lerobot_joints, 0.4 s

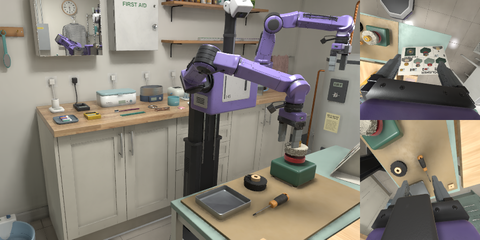R joints 122 28 53 89 -35 -86 -4, 546 -144 271, 0 0 -100, 97 -24 0, 62. L joints 170 -10 -41 95 46 -101 -10, 400 430 505, 0 0 -100, 0 100 0, 94. Torso joints 806. Base. Camera 1137 -1088 657, -77 56 -29, 58 81 2
{"right_j1.pos": 121.6, "right_j2.pos": 28.2, "right_j3.pos": 53.4, "right_j4.pos": 88.6, "right_j5.pos": -35.2, "right_j6.pos": -86.5, "right_j7.pos": -4.1, "right_grip.pos": 66, "left_j1.pos": 169.6, "left_j2.pos": -10.4, "left_j3.pos": -41.1, "left_j4.pos": 95.1, "left_j5.pos": 46.0, "left_j6.pos": -101.1, "left_j7.pos": -10.3, "left_grip.pos": 100, "t1.pos": 805.8, "forward.pos": 0.0, "left.pos": 0.0, "turn_left.pos": 0.0}

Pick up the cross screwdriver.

{"right_j1.pos": 112.0, "right_j2.pos": 31.7, "right_j3.pos": 52.4, "right_j4.pos": 87.6, "right_j5.pos": -45.9, "right_j6.pos": -79.2, "right_j7.pos": -21.3, "right_grip.pos": 66, "left_j1.pos": 169.6, "left_j2.pos": -10.4, "left_j3.pos": -41.1, "left_j4.pos": 95.0, "left_j5.pos": 46.0, "left_j6.pos": -101.2, "left_j7.pos": -10.2, "left_grip.pos": 100, "t1.pos": 805.6, "forward.pos": 0.0, "left.pos": 0.0, "turn_left.pos": 0.0}
